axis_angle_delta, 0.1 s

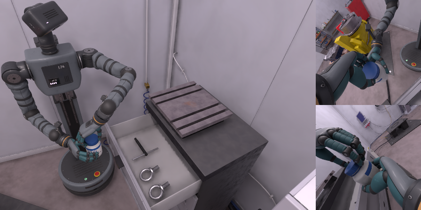R 453 53 209, 29 95 -14, 95 -30 -5, 60, tips 9 10 124, 21 85 126, 4 86 126, -13 90 122, -28 82 109. L 453 45 277, 1 2 -100, 29 96 2, 52, tips 14 -13 124, 21 -81 125, 4 -79 125, -12 -72 122, -28 -74 109. Camera 1119 -20 1017, -64 41 -65, 50 86 4

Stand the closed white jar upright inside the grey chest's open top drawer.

right position: 0.0 -0.3 0.1; rotation: -0.06 0.34 0.94 1.3; gripper: 9.5; thumb: 0.6 -2.0 -0.1; index: 0.0 2.1 -0.2; middle: 0.0 1.9 0.0; ring: 0.0 1.7 -0.1; little: 0.0 2.2 -0.7
left position: -0.1 0.2 0.0; rotation: 0.55 -0.08 -0.83 1.4; gripper: 3.6; thumb: -0.4 -3.8 -1.1; index: -0.1 2.8 -0.6; middle: 0.2 1.6 -0.5; ring: 0.0 0.0 0.0; little: 0.0 0.0 0.0
